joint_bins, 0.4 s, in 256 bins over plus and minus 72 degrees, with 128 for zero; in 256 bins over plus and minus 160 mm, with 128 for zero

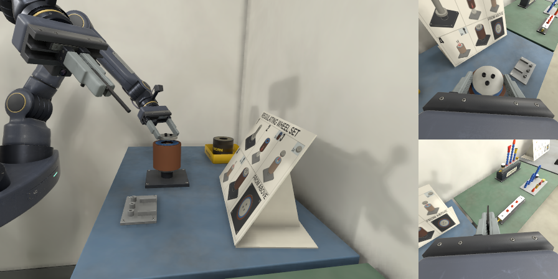R joints 57 -16 40 114 -54 29 -124, 439 -433 349, 62 -51 -59, -63 -77 0, 4. L joints -16 31 -20 107 72 35 62, 545 79 172, 45 -64 -62, -82 -58 0, 70. Torso joints 512. Base. Camera 520 -819 363, 19 96 -23, 98 -19 4

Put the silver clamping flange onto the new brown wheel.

128 128 128 128 128 128 128 1 128 130 127 129 134 128 122 140 128 128 128 128
